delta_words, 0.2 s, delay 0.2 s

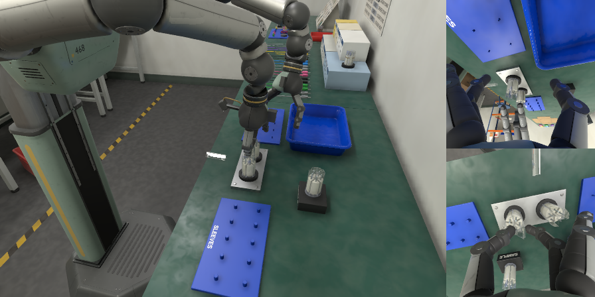R 63 461 652, -4 100 8, 34 -6 94, 15, tips 0 -18 145, 23 96 135, 0 15 146, -23 94 136. L 169 462 813, -23 93 -30, 80 0 -60, 105, tips 0 62 145, 23 -102 129, 0 -61 147, -23 -102 129. Base. Camera 568, -2 58 81, 100 3 0

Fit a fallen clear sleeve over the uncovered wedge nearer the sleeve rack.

R open 2t500499500i500501500m500501500r500501500 L right 0 tipaway 0 open 1t500500500i500500500m500499500r500500500 B500500500
